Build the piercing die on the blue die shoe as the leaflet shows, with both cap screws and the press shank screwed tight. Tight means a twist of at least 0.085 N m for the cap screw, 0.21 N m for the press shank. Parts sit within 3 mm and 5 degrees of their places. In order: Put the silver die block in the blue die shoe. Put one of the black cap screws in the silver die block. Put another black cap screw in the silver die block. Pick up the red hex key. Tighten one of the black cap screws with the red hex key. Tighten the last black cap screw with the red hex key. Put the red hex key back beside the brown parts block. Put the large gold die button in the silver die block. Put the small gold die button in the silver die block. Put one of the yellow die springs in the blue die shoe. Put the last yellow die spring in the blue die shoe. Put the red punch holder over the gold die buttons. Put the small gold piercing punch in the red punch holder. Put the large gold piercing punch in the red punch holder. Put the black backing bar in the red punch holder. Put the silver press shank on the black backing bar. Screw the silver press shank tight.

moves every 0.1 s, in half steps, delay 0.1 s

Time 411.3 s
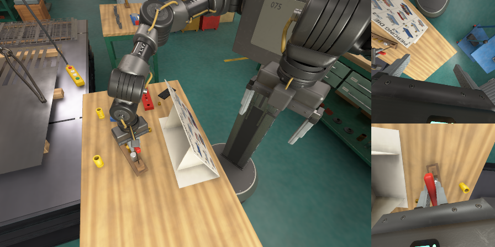C549 R461655350499600500420499440015e480562404 L550580320500600500575500434110e610506308

hold
hold
hold
hold
hold
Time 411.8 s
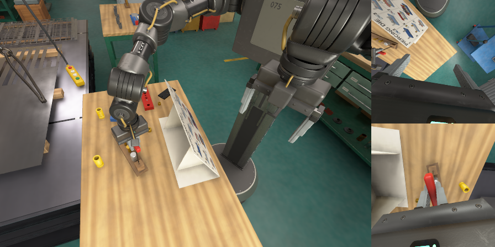C549 R461654351499600500420499440015e480562405 L550579321500600500575500434110e610506309

R500502498
R500504498
R500506500
R500504500 L500500500
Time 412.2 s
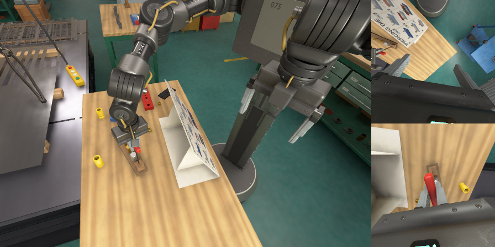C549 R461655350500600500420499440015e480562404 L550579320500600500575500434110e610506309

R500504500
hold
R500504500
hold
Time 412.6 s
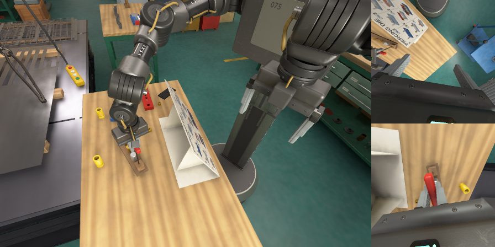C549 R461656350500600500420499440015e480563404 L550580320500600500575500434110e610506309

R500504500
R500502500
R500504500
R500502500
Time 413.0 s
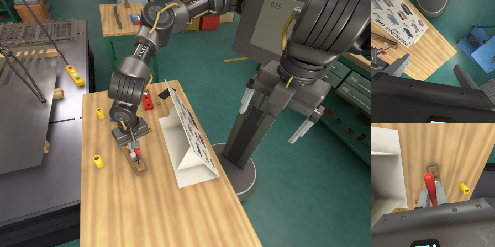C549 R461657350500600500420499440015e481564403 L550580320500600500575500434110e610506309

R500502500
R500502500
hold
R500504500
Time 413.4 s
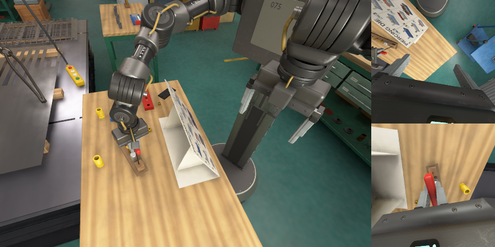C549 R461657350500600500420499440015e481564403 L550579320500600500575500434110e610506309

R500504500
R500504500
R500504502
R500506502
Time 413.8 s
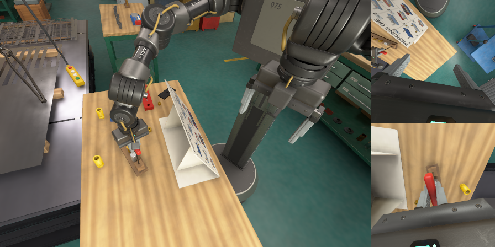C549 R461658350500600500420499440015e481565403 L550580320500600500575500434110e610506309

R500506500
R500506500
R500508500
R500508500
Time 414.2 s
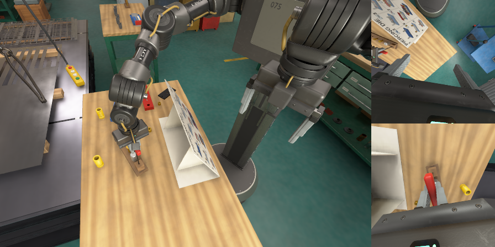C549 R461659350500600500420499440015e481565403 L550579320500600500575500434110e610506309

R500508500
R500506500
R500508502
R500506502
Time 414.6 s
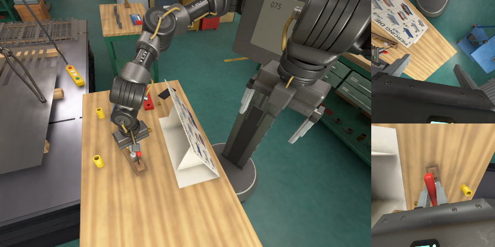C549 R461661350500600500420499440015e482567403 L550580320500600500575500434110e610506309

R500508502
R500506500
R500508500
R500506500
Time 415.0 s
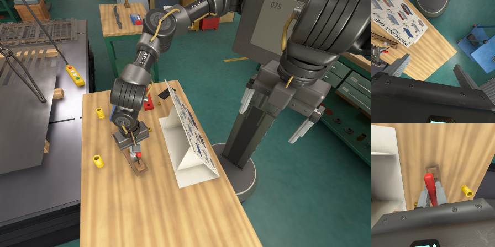C549 R461662350500600499420499440015e482568403 L550580320500600500575500434110e610506309

R500508500
R500508500
R500508500
R500508500
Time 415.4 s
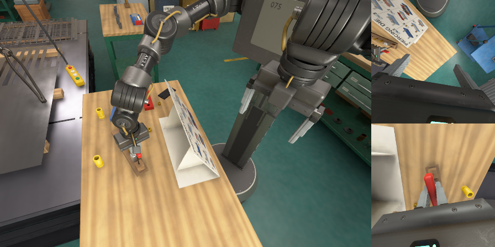C549 R461664350500600500420499440015e483569402 L550580320500600500575500434110e610506309

R498506498
R498508500
R500506500
R500508500
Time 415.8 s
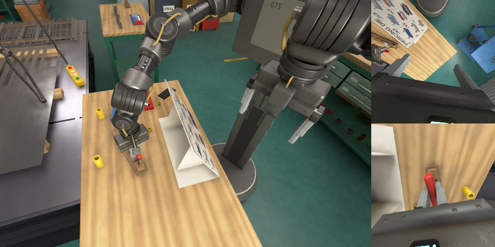C549 R461665350500600500420500440015e484570401 L550579320500600500575500434110e610506309

R500500500
R500496500
hold
hold
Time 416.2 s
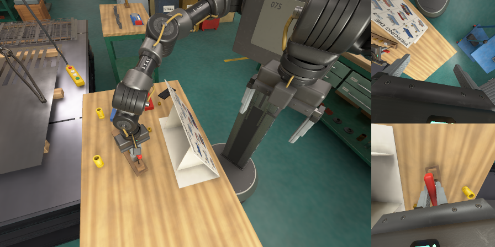C549 R461666350499600500420499440015e484570402 L550579320500600500575500434110e610506309

hold
hold
hold
R498498500
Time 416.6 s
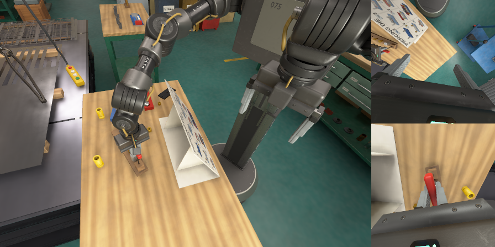C549 R461665350500600500420499440015e484570402 L550579320500600500575500434110e610506309

hold
hold
R500498500
R500498500500500502527
hold
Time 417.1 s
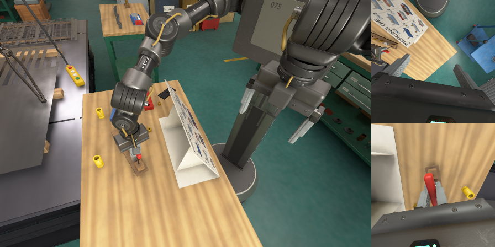C549 R461665350500600500420500440015e484570402 L550580320500600500575500434110e610506309

hold
hold
hold
hold
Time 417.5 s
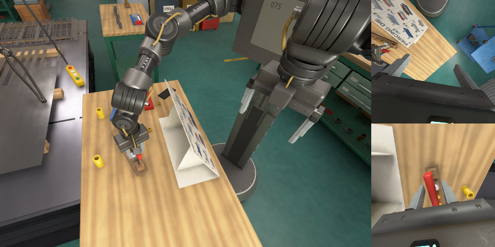C549 R460665350499600500420499440042e484570402 L550579320500600500575500434110e610506309

hold
hold
R500500500
R500496500
R500488500
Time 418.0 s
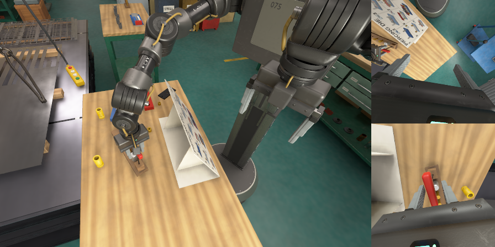C549 R460665350499600500420499440042e484570401 L550579320500600500575500434110e610506309

R500478500
R500470500
R500462500
R500456502
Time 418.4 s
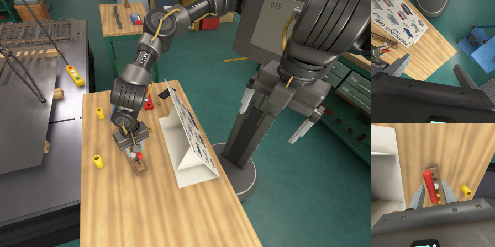C549 R461661350499600500420499440042e483567402 L550580320500600500575500434110e610506309

R501458504
R500460502
R500468502
R502478500
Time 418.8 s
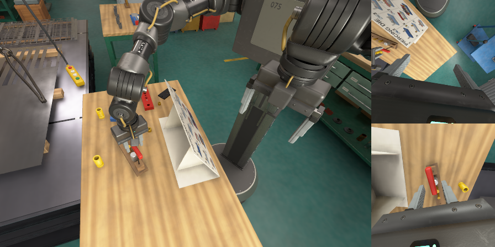C549 R461653350499600500420499440042e480561404 L550579320500600500575500434110e610506309

R502490500
hold
R500498500
hold
hold
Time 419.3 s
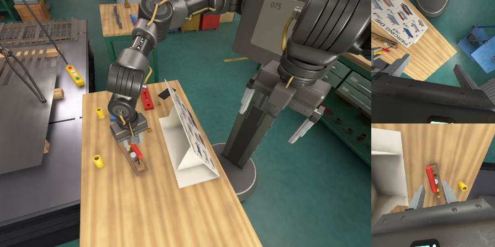C549 R461651350499600500420499440042e479559405 L550580320500600500575500434110e610506309

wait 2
R500502500
R500504500
hold
R500502500
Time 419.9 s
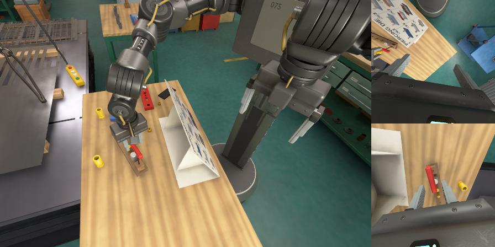C549 R461651350499600500420499440042e479559404 L550579320500600500575500434110e610506309

hold
hold
R501502516500502498500
R499504533502504498500
R499504555502508498500
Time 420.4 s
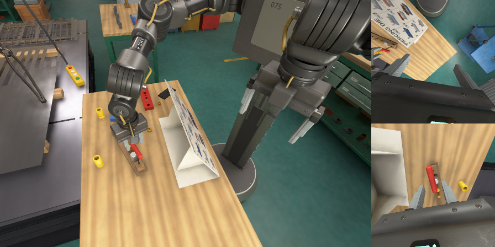C549 R461652352500600500420500440042e479560405 L550580320500600500575500434110e610506309

R499502567500510500500
R499500577500510500500
R499502577500510498500
R499504577500512498500
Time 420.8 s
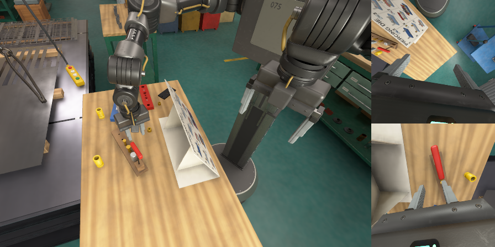C549 R460652364500600500416500445042e469559418 L550580320500600500575500434110e610506309

R498506575500512500500
R502512573502510500500
R504520572502510500500
R505532566500510498500
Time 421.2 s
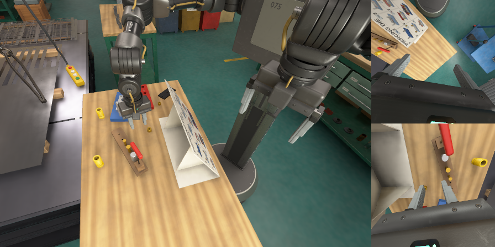C549 R460654379500600500412500452042e462559432 L550580320500600500575500434110e610506309

R506540562500510498500
R506546560500510500500
R505548558500510500500
R508548560500510500500
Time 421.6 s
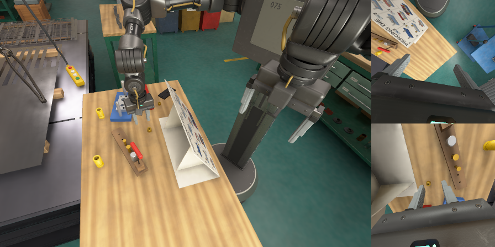C549 R461662391500600500409500458042e459563443 L550579320500600500575500434110e610506309

R508546560500510500500
R509548557500510500500
R506552552500508500500
R507560539
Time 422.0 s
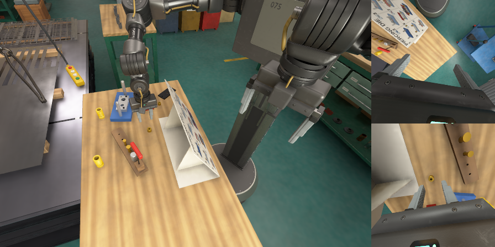C549 R463671402500600500407500464042e457569452 L550579320500600500575500434110e610506309

R504568526
R502574514
R499574508
R501564504
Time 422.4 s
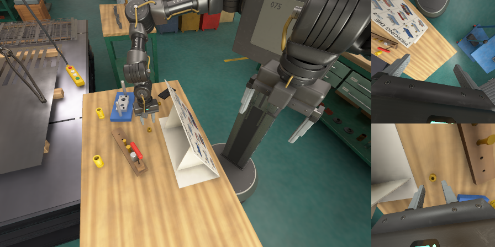C549 R463684407501600500406501465042e458577455 L550579320500600500575500434110e610506309

R502546500
R502524500
hold
hold
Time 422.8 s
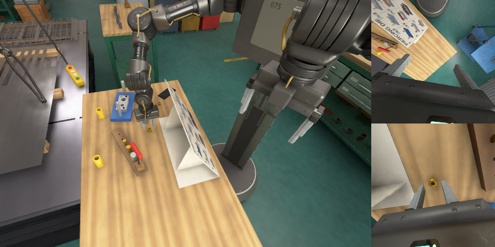C549 R463692407501600500406501465042e461583453 L550579320500600500575500434110e610506309

hold
hold
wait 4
R502506498500500500494
R502512498500500500492
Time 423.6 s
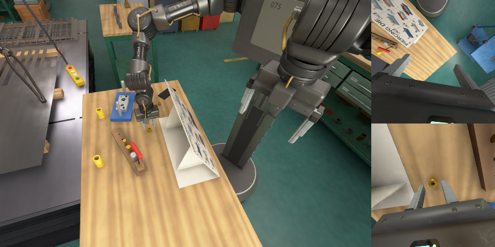C549 R463692407500600500406500465042e461583453 L550579320500600500575500434110e610506309

R502518500
R500518500
R500518502
R502514500
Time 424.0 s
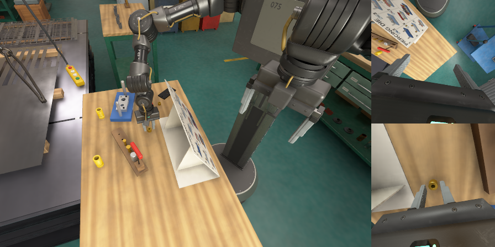C549 R464696406501600500406501465034e461585452 L550580320500600500575500434110e610506309

hold
R500502500
hold
R500500500500500500466
R500500500
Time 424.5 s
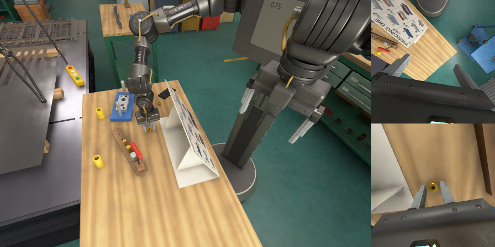C549 R464697407500600500406501465034e462586452 L550579320500600500575500434110e610506309

hold
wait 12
R500498500
R502494500
R502492500
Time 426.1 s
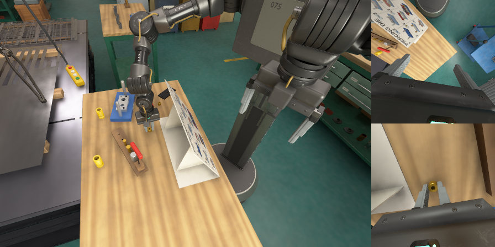C549 R464697407501600500406501465022e462586452 L550579320500600500575500434110e610506309

R500490500
R500488500
R500484500
R500480500
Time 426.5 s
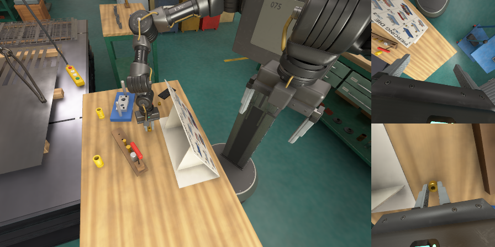C549 R464695407500600500406501465022e461585452 L550579320500600500575500434110e610506309

R500478500
R500478500
R502478500
R500484500
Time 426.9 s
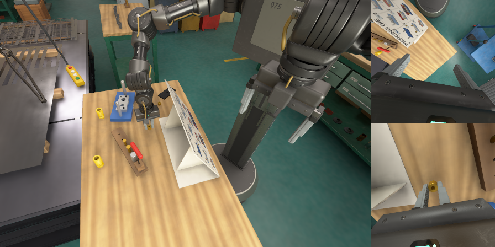C549 R464692407500600500406501465022e460583453 L550579320500600500575500434110e610506309

hold
hold
hold
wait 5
R495494509500502500500
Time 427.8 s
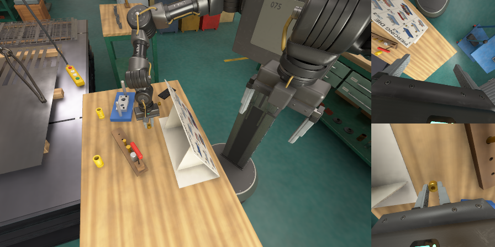C549 R464690407501600500406501465022e460581454 L550579320500600500575500434110e610506309

R487490522500504500500
R478484538500508500500
R474480551500508500500
R471476559500510500500e489472555
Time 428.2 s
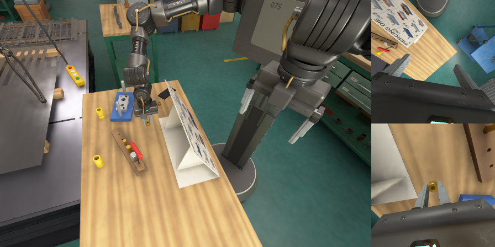C549 R461688411500600500405501468022e459580458 L550580320500600500575500434110e610506309

R469478560500510500500
R471478557500510500500
R471478557500510500500
R471476557500510500500
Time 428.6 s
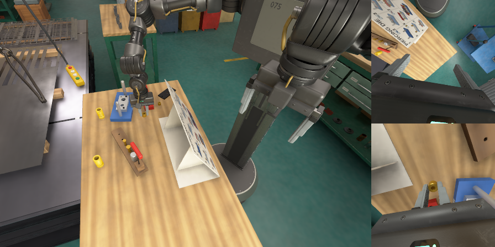C549 R455683423500600500403500474022e457575469 L550579320500600500575500434110e610506309

R469476560500510500500
R465484556500508500500
R460492555502508500500
R456500554502508500500
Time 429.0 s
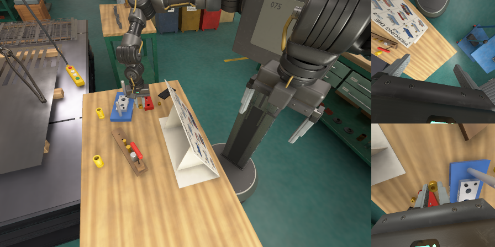C549 R449680434501600500402500480022e457571480 L550579321500600500575500434110e610506309

R454500554500510500500
R452502553500510502500
R452502551500510502500
R454502552500510502500
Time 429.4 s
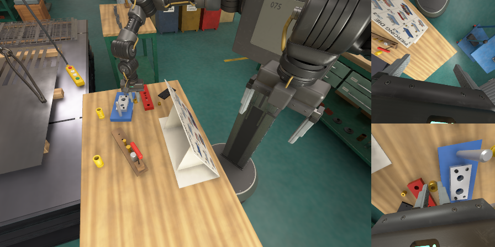C549 R440680444500600500401500486022e458570486 L550580320500600500575500434110e610506309

R456502550500508500500
R452502542500508500500
R448506531500506500500
R442510518
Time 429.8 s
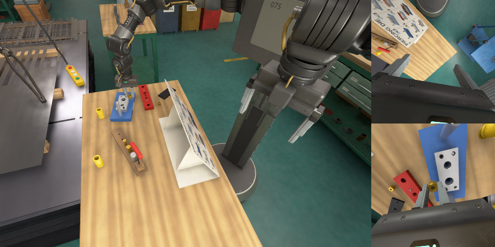C549 R431681453500600500400500492022e459570490 L550579321500600500575500434110e610506309

R440516508
R456522503
R478524500
R492516499
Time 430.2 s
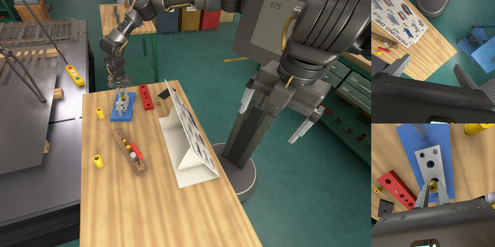C549 R421684455501600500400501493022e458574484 L550580320500600500575500434110e610506309

R498506500
hold
hold
hold
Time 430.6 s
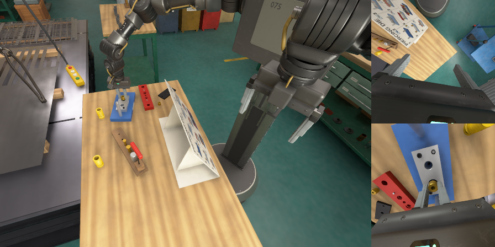C549 R420686455500600500400500493022e458575482 L550579321500600500575500434110e610506309

hold
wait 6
R500500500
R500502500
hold
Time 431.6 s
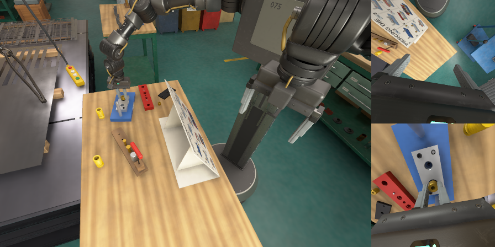C549 R420686455500600500400500493022e458575482 L550580320500600500575500434110e610506309

R502502500
R500502500
R500502500
R500502500
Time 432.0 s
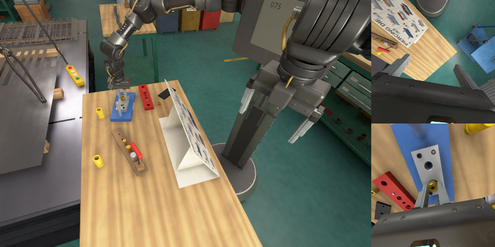C549 R420686455500600500400500493022e458576482 L550579320500600500575500434110e610506309

R500502500
R500502500
R500502500
R500502500
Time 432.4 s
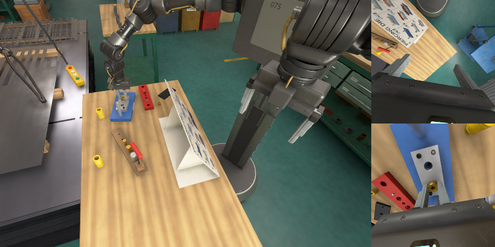C549 R420687455500600500400500493022e458576481 L550579320500600500575500434110e610506309

R500504502
hold
hold
R500502502
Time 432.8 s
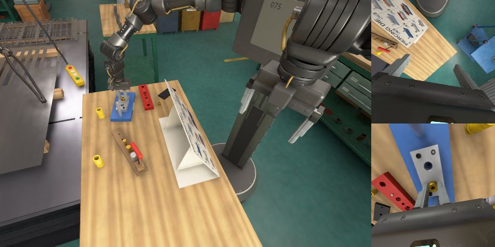C549 R420688455500600500400500493022e459577481 L550580320500600500575500434110e610506309

hold
R500504502
hold
R502504502
